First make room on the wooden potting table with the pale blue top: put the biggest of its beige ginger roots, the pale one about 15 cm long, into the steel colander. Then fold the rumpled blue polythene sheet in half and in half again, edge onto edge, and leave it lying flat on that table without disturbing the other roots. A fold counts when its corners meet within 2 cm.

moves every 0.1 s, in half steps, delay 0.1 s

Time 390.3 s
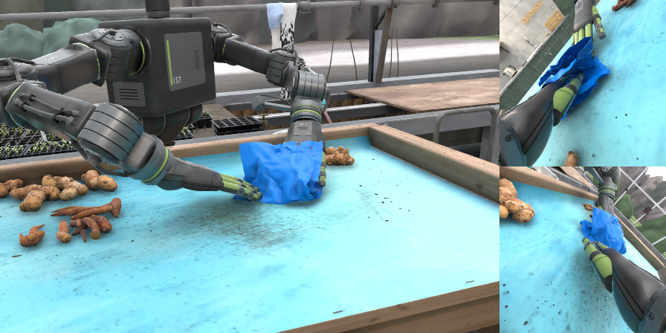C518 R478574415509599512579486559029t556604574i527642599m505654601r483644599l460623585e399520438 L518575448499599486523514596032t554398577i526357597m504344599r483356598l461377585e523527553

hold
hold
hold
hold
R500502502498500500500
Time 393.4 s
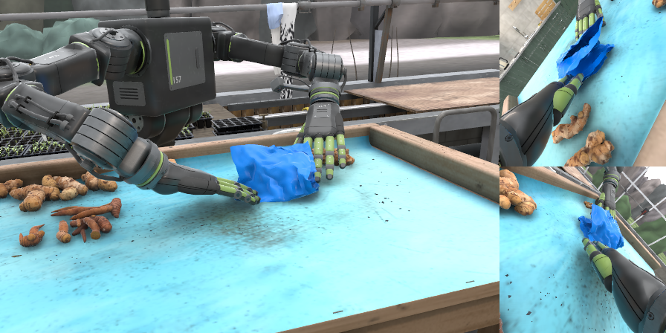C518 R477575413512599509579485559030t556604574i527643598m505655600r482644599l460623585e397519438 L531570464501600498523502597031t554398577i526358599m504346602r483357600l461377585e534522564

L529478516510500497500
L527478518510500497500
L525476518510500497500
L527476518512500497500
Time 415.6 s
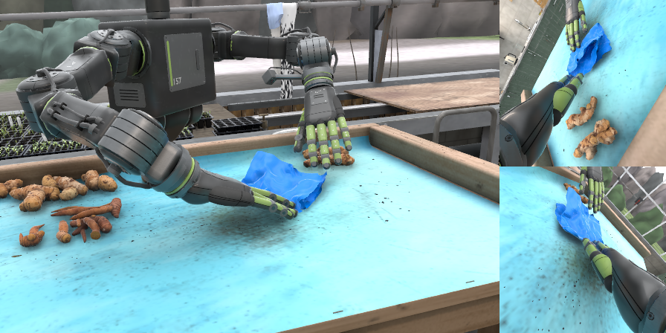C518 R490575401511599507584487552031t556604574i527644597m505656599r483644599l460623585e416524437 L533565468516599501516496599030t554398577i526358599m504346602r483357600l461377585e537516567

L494518502
L496516500
L498514498
L498510494
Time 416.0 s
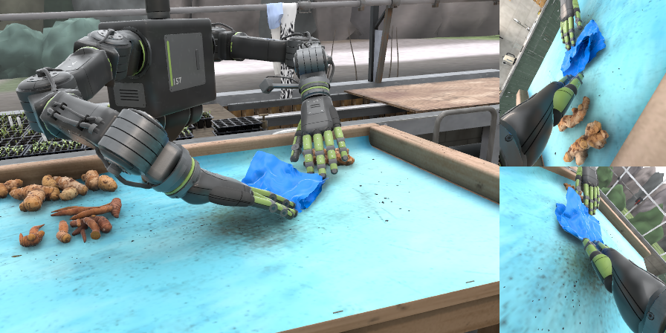C518 R490575401511599507584487552031t556604574i527644597m505656598r483644599l460623585e416524437 L532569468516599501516496599030t554398577i526358599m504346602r483357600l461377585e537518566

L498506492
L499502490
L499500490
Rr499502497 L499500490i501501501
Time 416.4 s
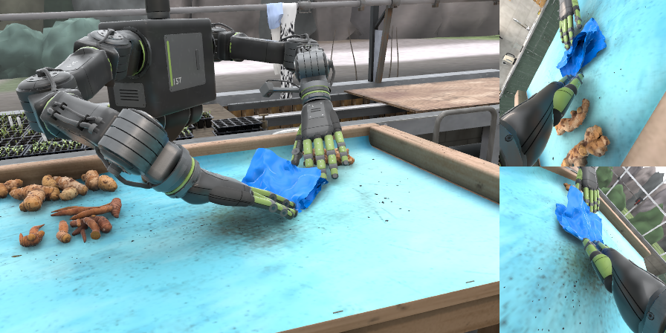C518 R490575401511599507584487552031t556604574i527644597m505656598r483644599l460623585e416524437 L532571466516599501516496599031t554398577i526358599m504346602r483357600l461377585e535519565

L498500492i501502503
L498502494i501503504
hold
Li501502502
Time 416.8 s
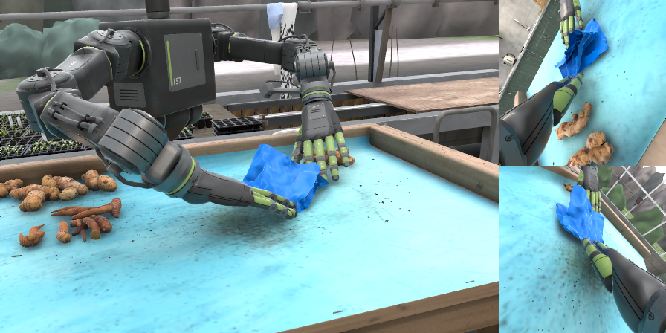C518 R490575401511599507584487552031t556604574i527644597m504656599r482644599l460623585e416524437 L531571463516599500516497599030t554398577i526360601m504346602r483357600l461377585e534520563

Rr500502497 Li501499498
Li502497496
Rr501502497 Li502497496
Li501497496
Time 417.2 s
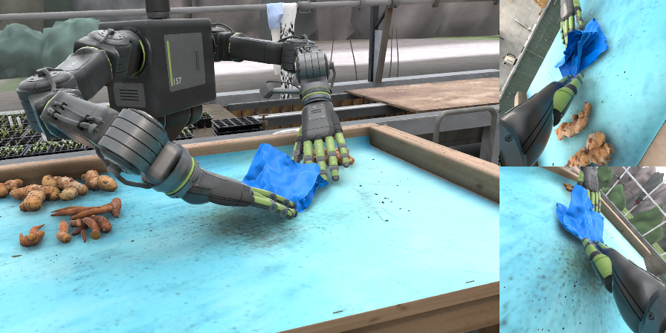C518 R490575401511599507584487552031t556604574i527644597m505656598r483644599l460623585e416524437 L532571463516599500516497599031t554398577i527358598m504346602r483357600l461377585e534520563

Li500499499
Li499501502
Rr500502497 Li499502503
Rr499502497
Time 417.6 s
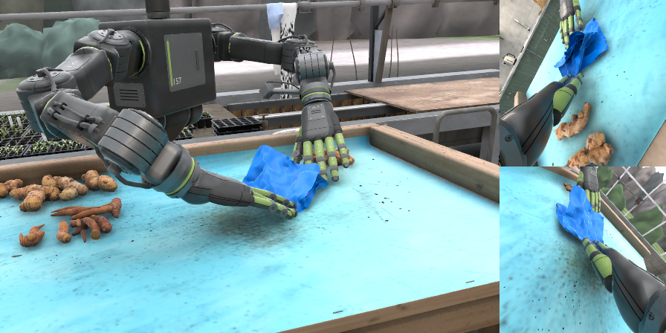C518 R490575401511599507584487552031t556604574i527644597m505656598r483644599l460623585e416524437 L531571463516599500516497599032t554398577i527357597m504345601r483357600l461377585e534520562

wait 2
R498494502
R496484502
R496472502
R498462502r500502497
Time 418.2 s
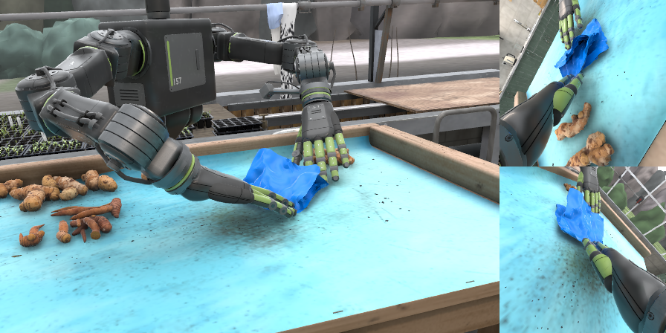C518 R490574401509599506585489552029t556604574i527642599m505654601r482644599l460623585e416524436 L531571463516599500516497599032t554398577i527357598m504345601r483357600l461377585e534520563

R502454508 L500500504
R507452516
R514458529r500502497e490482499
R520470537
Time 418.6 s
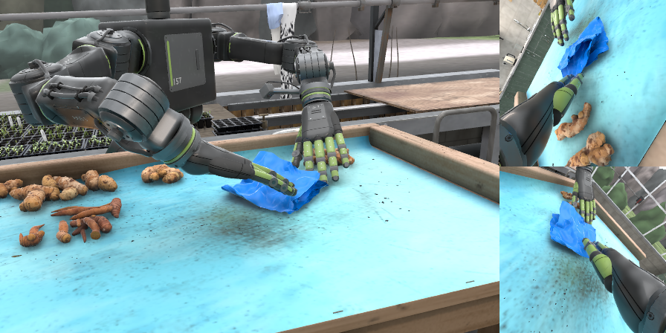C518 R491565403509599506585490552029t556604574i527641599m505654602r483643600l460623585e414521436 L531571463516599500516497599032t554398577i527357598m504345601r483357600l461377585e534520563

R520482535
R514490527r500502497
R507494514
R502496506
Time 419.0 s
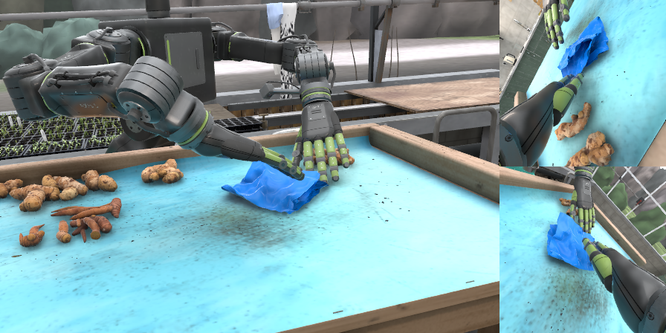C518 R494562409508599506585490552029t556604574i527641599m505654602r483642601l460623585e412519436 L531571463516599500516497599032t554398577i527357598m504345601r483357600l461377585e534519563

Rr500503497
hold
hold
R498500504494500504500r500502497
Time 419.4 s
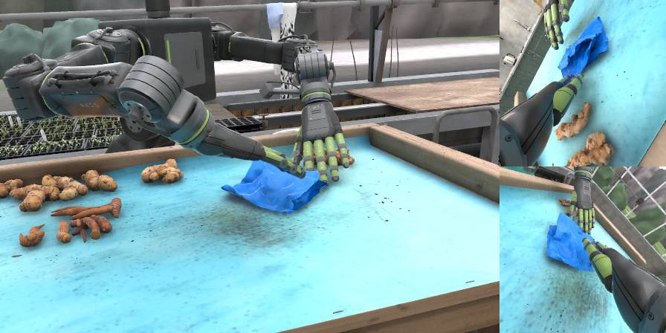C518 R495561409509599506585490552029t556604574i527641599m505654602r483644599l460623585e412519436 L531571463516599500516497599032t554398577i527357598m504345601r483357600l461377585e534519563

R498502506490500507500r499502497
R498504508483500509500 Li499502502
R498506508481500511500r500502497
R498512506487500509500
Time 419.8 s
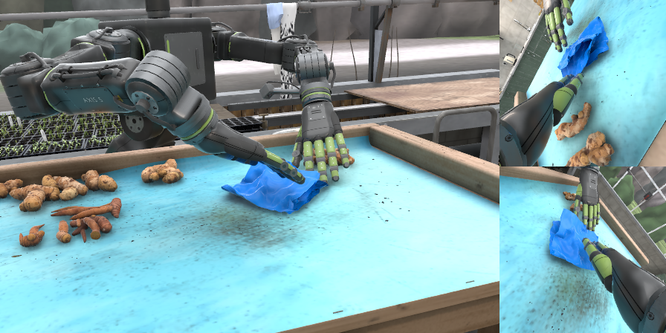C518 R494563409503600497585499553029t556604574i527641599m505654602r482643600l460623585e411518436 L531571463516599500516497599032t554398577i527357598m504345601r483357600l461377585e534519563

R500516504
R500520504r500502497
R500520502
R500518504 Li499503504
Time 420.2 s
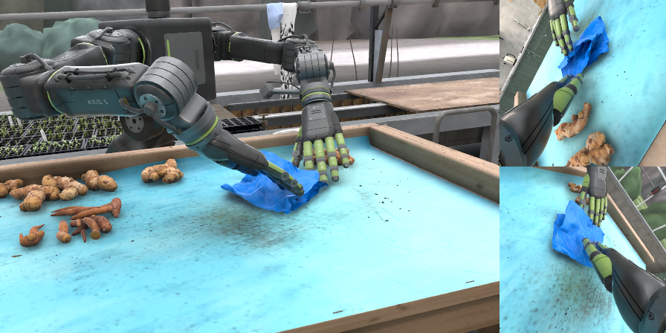C518 R494567410500600493585504553029t556604574i527641599m505654602r483642601l460623585e410519436 L531571463516599500516497599031t554398577i527357598m504345601r483357600l461377585e534519563

R504514506r499502497 Li499504504
R506506508 Li499505505
R508502508 Li499502502
R507500510r500503497 Li500504504
